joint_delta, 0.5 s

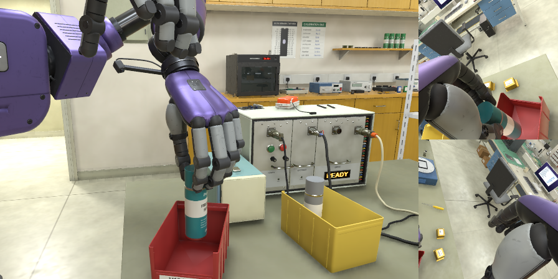R joints 118 11 -76 99 -102 103 -95, 661 56 531, 0 0 -100, 100 0 0, 168, tips 26 -18 216, 37 182 218, 7 183 219, -22 184 213, -49 181 180. L joints -35 133 38 133 70 -39 66, 629 259 248, 0 1 -100, -91 42 1, 41, tips 26 -47 217, 37 -114 219, 7 -115 219, -22 -109 213, -48 -112 191. Torso joints 406. Camera 1023 -310 503, -51 83 -24, 85 53 0

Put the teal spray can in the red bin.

R500500500500501500499500 L402494503505346495593485t501480495i499514496m501509497r500500500l500500500
